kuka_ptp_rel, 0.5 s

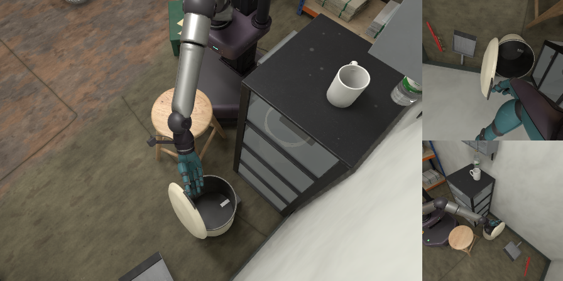R joints -36 56 -4 65 47 25 122, 664 478 657, 54 82 -17, -10 -14 -99, 96, tips 15 -12 123, 21 96 127, 4 106 125, -13 107 122, -28 104 102. Torso joints 368. Camera 736 711 1565, -25 -32 -91, -72 70 -4

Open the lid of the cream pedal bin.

PTP_REL {A1 0.21, A2 3.90, A3 -3.41, A4 -7.50, A5 -0.42, A6 1.48, A7 5.27}
SET_index({index_x -0.4, index_y 3.8, index_z -0.9})
